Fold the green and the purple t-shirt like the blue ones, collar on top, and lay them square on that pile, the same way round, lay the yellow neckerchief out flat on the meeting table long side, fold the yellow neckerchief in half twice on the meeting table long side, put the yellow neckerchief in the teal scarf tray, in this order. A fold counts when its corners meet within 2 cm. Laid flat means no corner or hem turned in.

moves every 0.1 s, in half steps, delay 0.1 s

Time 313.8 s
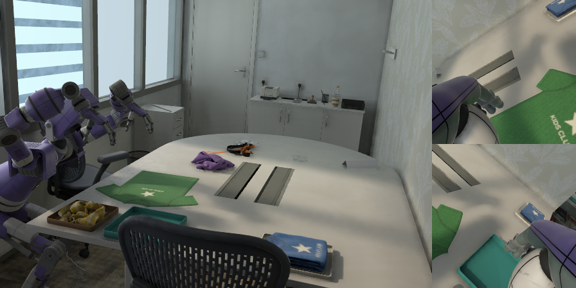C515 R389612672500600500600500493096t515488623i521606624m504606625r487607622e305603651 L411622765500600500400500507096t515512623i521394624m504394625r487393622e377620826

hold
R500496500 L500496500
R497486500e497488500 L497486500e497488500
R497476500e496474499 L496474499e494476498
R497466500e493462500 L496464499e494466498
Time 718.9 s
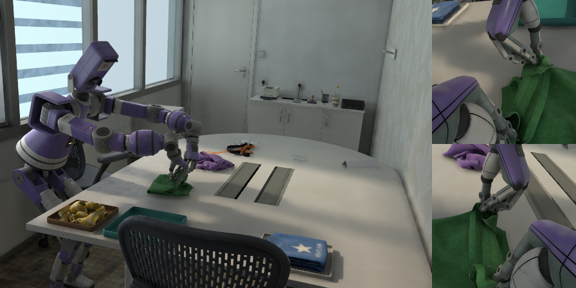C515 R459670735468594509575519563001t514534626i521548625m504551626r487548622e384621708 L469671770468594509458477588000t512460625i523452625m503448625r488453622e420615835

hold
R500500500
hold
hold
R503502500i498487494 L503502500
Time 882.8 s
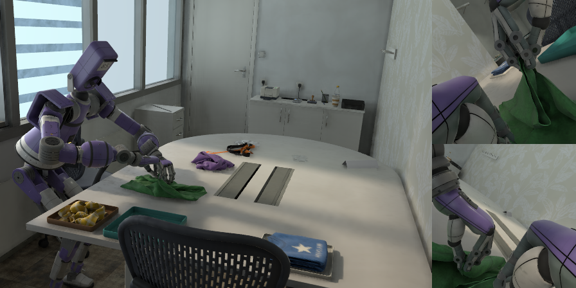C515 R439667733536590524575456550000t509545624i518543623m504556628r487548622e339626675 L449682752530590468438544565000t512464625i519454624m504451626r487453621e401651857

hold
L500500500
hold
hold
hold
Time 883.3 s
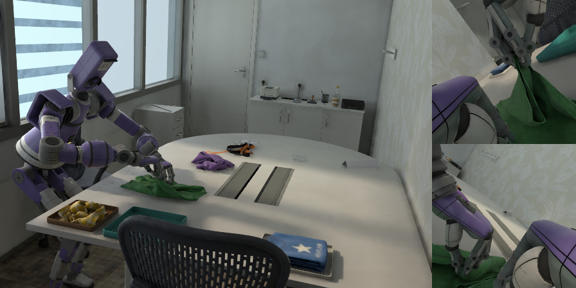C515 R439667733536590524575456550000t509545624i518543623m504556628r487548622e339627675 L449684752531590468438544565000t512464625i519454624m504451626r487453621e400652856

hold
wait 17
Lt505476491i501509496m500504497r500497501
Lt504491496i502496500m500494499r500491501
Lt503507498i502482501m500487499r499479502
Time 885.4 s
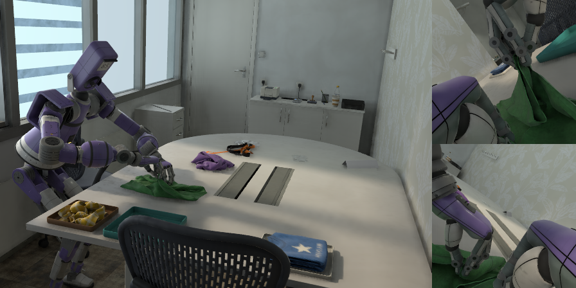C515 R439667733536590524575456550000t509545624i518543623m504557628r487548622e339627675 L449684752531590468438544565000t512463625i520453625m504450626r487451622e400652856

Lt502513499i501480501m500483500r500485500
Lt502516500i500481500m500486500r501492499
Lt500508501i500492500r501494499
Li500498500m500498500
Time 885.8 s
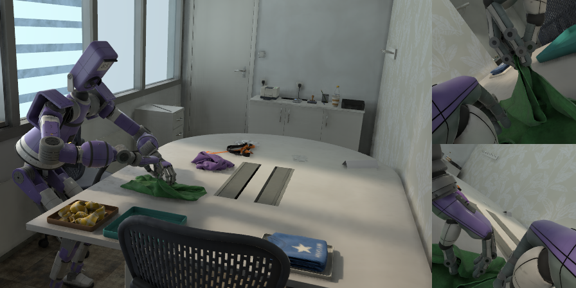C515 R439667733536590524575456550000t509545624i518543623m504557628r487548622e339627675 L449684752531590468438544565029t515475624i521431625m504432625r488435622e400652856

hold
Lt500499500
hold
L499498502
hold
L500498500
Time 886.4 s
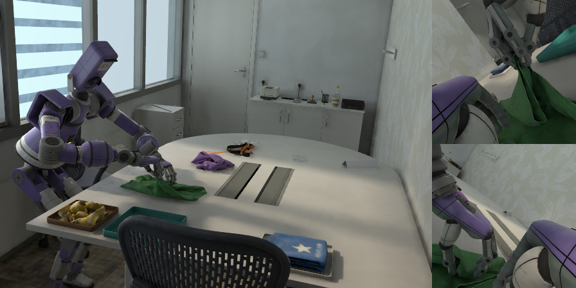C515 R439667733536590524575456550000t509545624i518542623m504557628r487548622e339627675 L449683752531590468438544565030t515476624i521431625m504431625r488430622e400652856

hold
L498498499
L497496500
L498494503500502500500
L497492505502502501500
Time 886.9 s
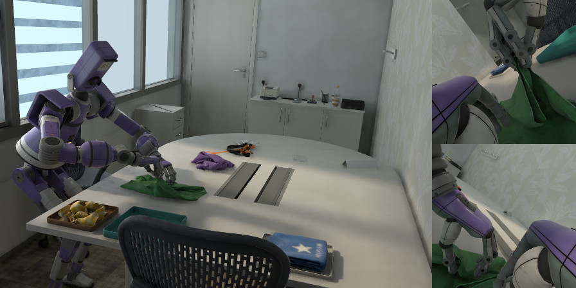C515 R439667733536590524575456550000t509545624i518542623m504557628r487548622e339627675 L448683752531590468438544565030t515476624i521431625m504431625r488430622e400651856

L494484508503504502500e512480511
L493478510503504502500e514474515
L495474514503504502500
R500500500499500502500 L497472518502506504500
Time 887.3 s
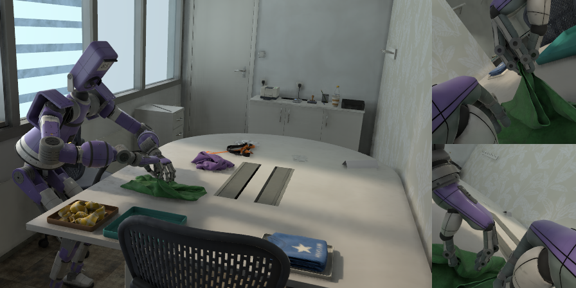C515 R439667733536590524575456550000t509545624i518542623m504557628r487548622e339626675 L447680754529591469439542567030t515476624i521431625m504431625r488430622e402648859

R503500502499502502500 L502470526505510506500
R510498507499504502500 L507466532508514506500
R515494510498504503500 L513460544508516506500
R521492512 L518456554505516506500
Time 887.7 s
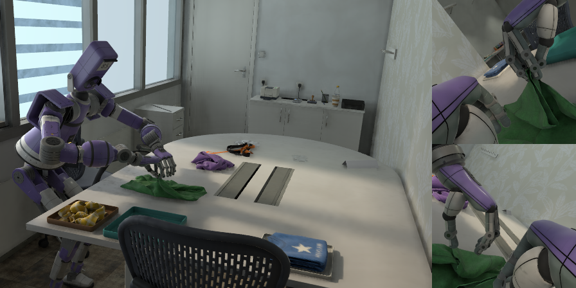C515 R440667734536590523576457549000t509545624i518542623m504557628r487548622e340627675 L447673759524593471442537573030t515476624i521431625m504431625r488430622e405640864

R519492511499502502500 L519458553505514506500
R516492512499502502500 L518466544507510505500
R511494505499502502500 L512480528503506502500
L505492513
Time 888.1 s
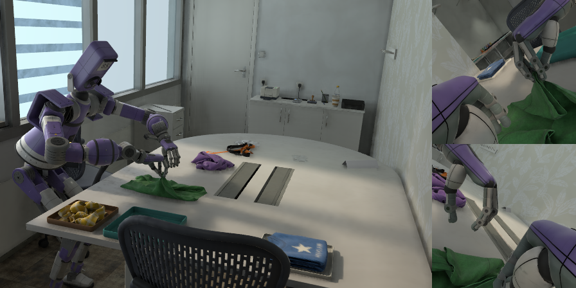C515 R444666736535591522577459549000t509545624i518542623m504557628r487548622e345627677 L451664770518595473449532580030t515476624i521431625m504431625r488430622e406627873

hold
R500500500
hold
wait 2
R508500503 L508500506502502501500
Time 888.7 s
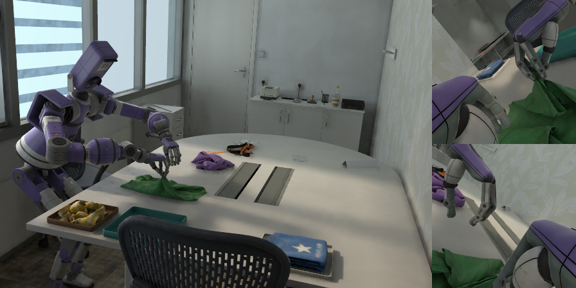C515 R445665736534591521578460548000t509545624i518542623m504557628r487548622e346627677 L451663771517595473450532580030t515476624i521431625m504431625r488430622e406626875

R515500506 L518498513503504502500
R521500508500502500500 L529496521503506502500e505472506
R524500512 L534494524503508502500e505470506
R522502513500504500500 L534492524503508502500e504480501
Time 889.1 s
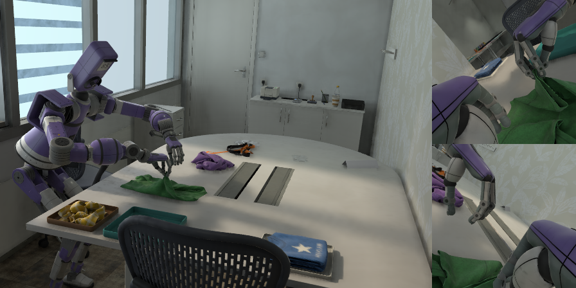C515 R448665737534591521578460548000t509545624i518542623m504557628r487548622e348628679 L455663774515596475451529582030t515476624i521431625m504431625r488430622e407623875

R520502517 L534494521505508503500
R516504519 L532494520506506502500
R512502521500502500500 L529496518504506501500
R507506522500504500500 L524498517503506502500
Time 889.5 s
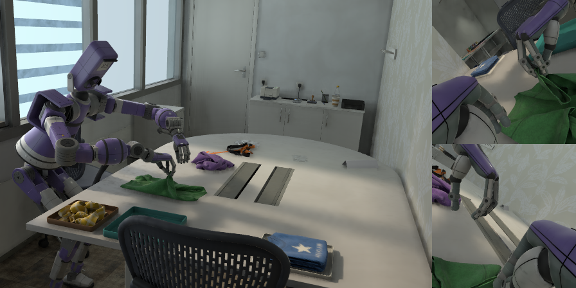C515 R452666741535592521579460547000t509545624i518542623m504557628r487548622e353629682 L462662779512597477456526586030t515476624i521431625m504431625r488430622e408619875

R503510527498504499500 L524498515503504502500
R501516533500504500500e511516513 L524500515504504501500
R498520538 L522500513504504501500
R496526537500504500500 L519500511
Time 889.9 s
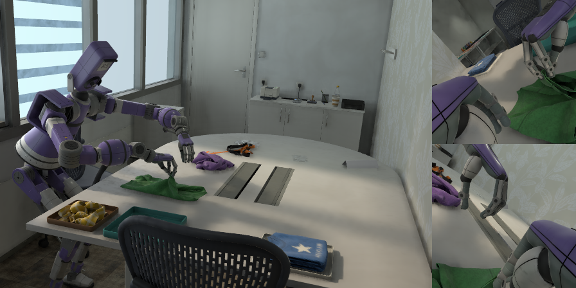C515 R453669748535592520580460544000t509545624i518542623m504557628r487548622e355632685 L468662783510597480459522589030t515476624i521431625m504431625r488430622e409619873

R495528531 L517500507502502501500
R493528527500504500500 L515502506
R491528523 L512502504
R485530518498504499500 L509500501
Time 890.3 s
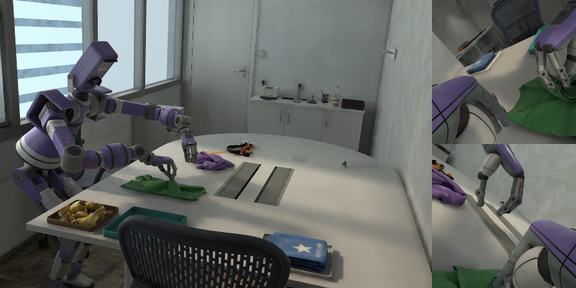C515 R452675754535592519581460542000t509545624i518542623m504557628r487548622e356639689 L472662784509598481460521589030t515476624i521431625m504431625r488430622e410619871

R480530518 L509500501
R482526512500502500500 L507500500
R485518507 L506500499
R492510504500502500500
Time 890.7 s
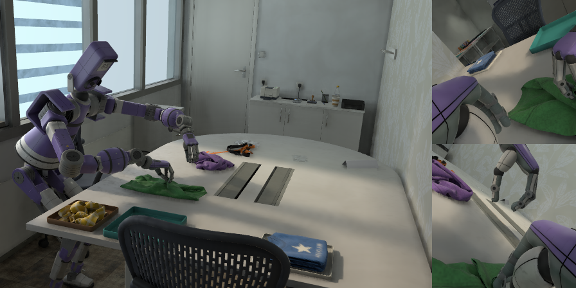C515 R448680758536592518582460541000t508545624i518542623m504557628r487548622e354645691 L474662785509598481460521589030t515476624i521431625m504431625r488430622e411620870

hold
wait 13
Rt509520492i501494497m500487494r500501500
Rt508507497i502503501m500496496r500508501
Rt507488500i502518503m500509498r499516500
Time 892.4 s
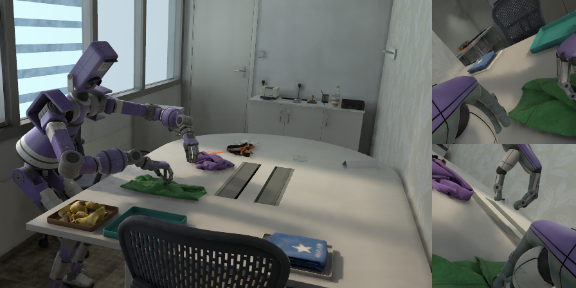C515 R448681758536592517582460540000t508545624i518542623m503557628r487548622e353646692 L474662785509598481460521589030t515476624i521431625m504431625r488430622e411620869

Rt507479501i501524503m501514498r500516500
Rt507476502i501524503m501512498r501509499
Rt502487501i501514501m501505499r501508500
hold
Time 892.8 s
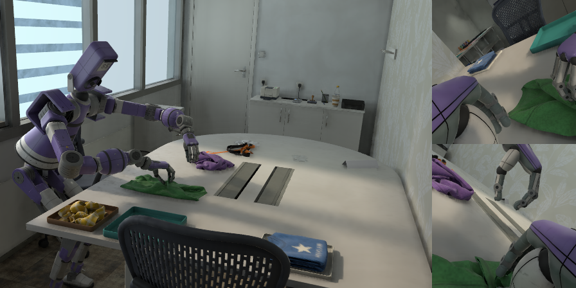C515 R448681758536592517582460540024t515528624i520564626m504569626r487564622e353646692 L474662785509598481460521589030t515476624i521431625m504431625r488430622e411620869

Rm500499500r500504500
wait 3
R502500501
hold
hold
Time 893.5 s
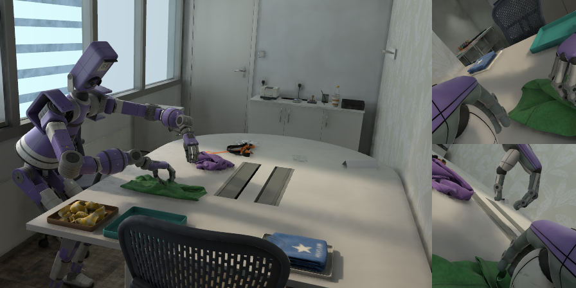C515 R448681758536592517582460540031t515523624i521570626m504569625r487570622e353646692 L474662785509598481460521589030t515476624i521431625m504431625r488430622e411620869

hold
R501498498
R501496498
R500494500
R497488500500500503500
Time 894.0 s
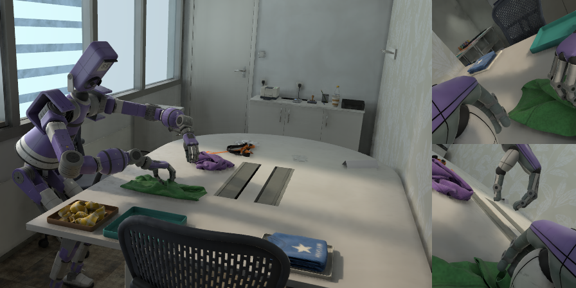C515 R448681758536592517582460540031t515523624i521570626m504569625r487570622e353646692 L474662785509598481460521589030t515476624i521431625m504431625r488430622e411620869

R497480498499500504500
R497474498
R494470498498500503500
R496464492498500503500
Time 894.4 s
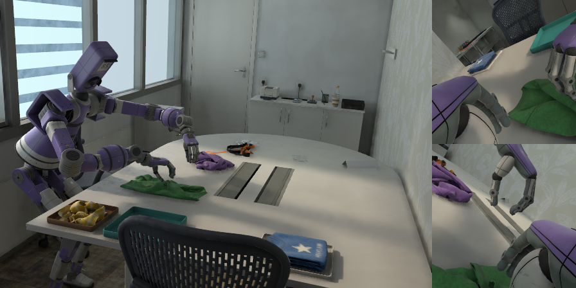C515 R447676758534592517583462540031t515523624i521570626m504569625r487570622e354644690 L474662785509598481460521589030t515476624i521431625m504431625r488430622e411620869

R502460480497498508500
R508460464496496509500
R511458449496496509500
R511462439496496509500e501444474
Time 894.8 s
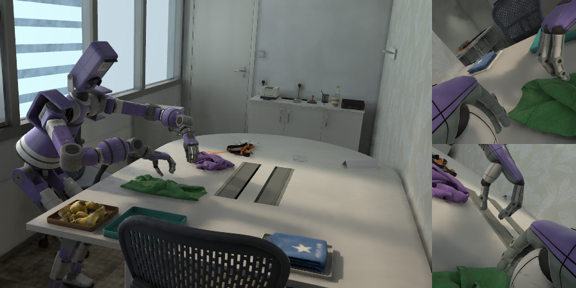C515 R448668752529595515584468543031t515524624i521570626m504569625r487570622e356637687 L474662785509598481460521589030t515476624i521431625m504431625r488430622e411620869

R512474438494496508500
R514484439494496508500
R515490437497496508500
R518492437498496506500
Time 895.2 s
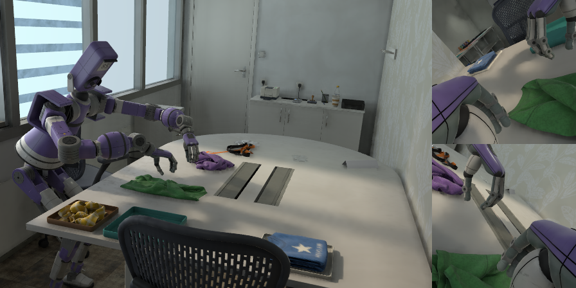C515 R450663738522597512585475546031t515524624i521570626m504569625r487570622e355627683 L474662785509598481460521589030t515476624i521431625m504431625r488430622e411619869

R520494433497496505500
R525496430495494507500
R529498425495494507500
R527500431497496505500
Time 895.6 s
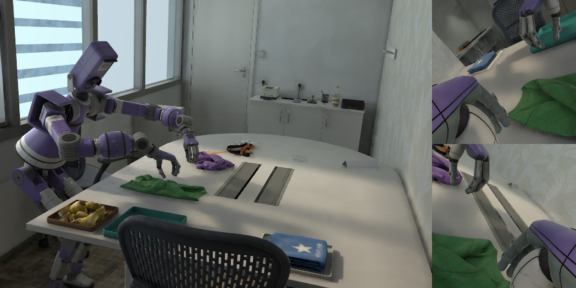C515 R455662723517598511584480550031t515524624i521570626m504569625r487570622e356624682 L474662785509598481460521589030t515476624i521431625m504431625r488430622e411619869

R520498443498498503500
R513500460498498503500
R507500480
hold
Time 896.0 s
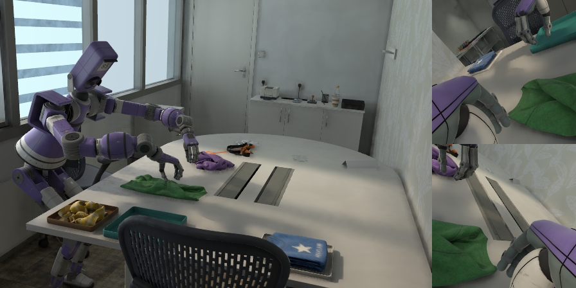C515 R458661712514598510583483552031t515524624i521570626m504569625r487570622e360623684 L474662784509598481460521589030t515476624i521431625m504431625r488430622e411619869

hold
hold
B505497499
B515493498
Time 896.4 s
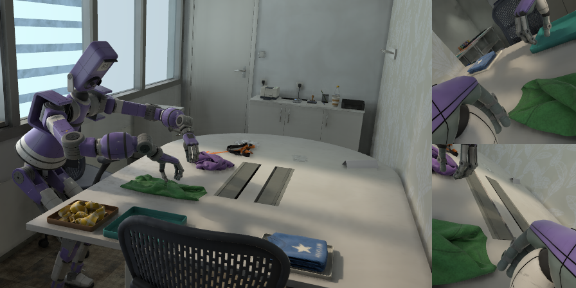C515 R459661711514599509584483552031t515524624i521570626m504569625r487570622e360623684 L474661784509598481460521589030t515476624i521431625m504431625r488430622e411619869

B523490497
B520491498
hold
hold
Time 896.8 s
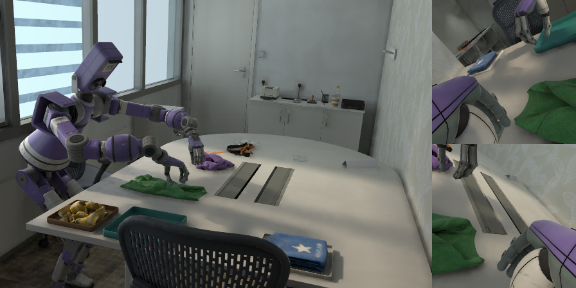C515 R465662704514599509584483552031t515524624i521570626m504569625r487570622e365623678 L481662777508598481461521590030t515476624i521431625m504431625r488430622e418620863

hold
hold
hold
hold
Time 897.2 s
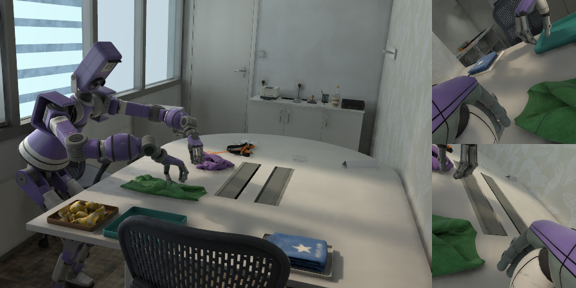C515 R464661705514599509584483552031t515524624i521570626m504569625r487570622e365623678 L480662778509598481461521590030t515476624i521431625m504431625r488430622e418619863

hold
hold
hold
R509506511499506502500t500502500i500498500r500499500 L507504493502494501500i500501500r500501500
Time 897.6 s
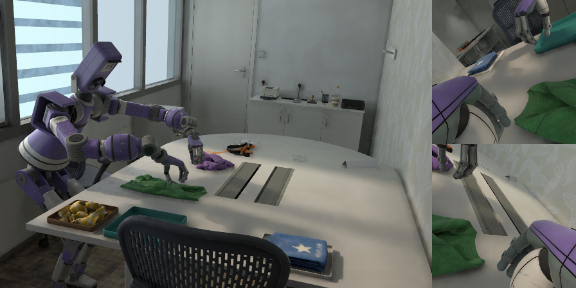C515 R464661705514599509584483552031t515524624i521570626m504569625r487570622e365623678 L480662778509598481461521590030t515476624i521431625m504431625r488430622e418619863

R517510524499512502500i500499500m500499500 L516508484503486502500
R529516535498516503500 L523514475507478505500
R538520539497520505500 L529520466508472506500
R540522541497524505500 L529522462507470505500
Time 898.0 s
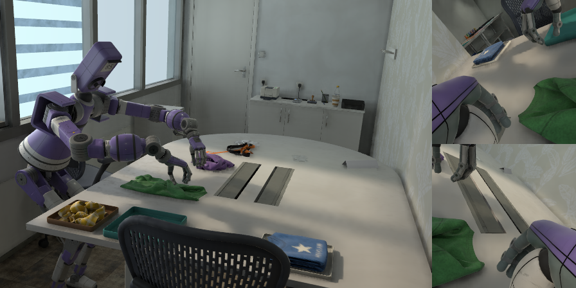C515 R469664711513599507589486543028t515525624i521569626m504569625r487569622e369623681 L484664774508599485449517585029t515476624i521431625m504431625r488431622e420619859

R537524541497524505500 L528524461508470503500
R537526541498524506500 L527524458509472504500
R540528541497524508500 L525528454508474506500
R542532534496526509500 L522532452510474507500
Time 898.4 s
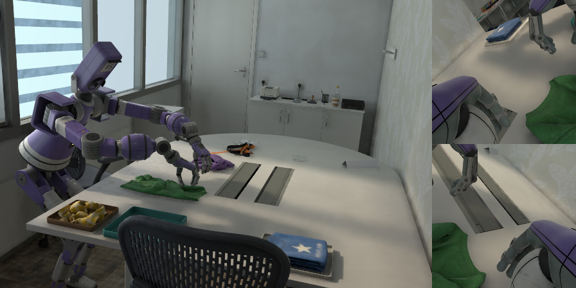C515 R478670719508600503596491526028t515525624i521569626m504569625r487569622e378623690 L490670765506600493432509572029t515476624i521431625m504431625r488431622e423618846

R540530533497526510500 L517532451509476509500
R533528526497522510500 L512528455507482507500
R524522517497516508500 L508522464507486505500
R514510508498510503500 L504512481
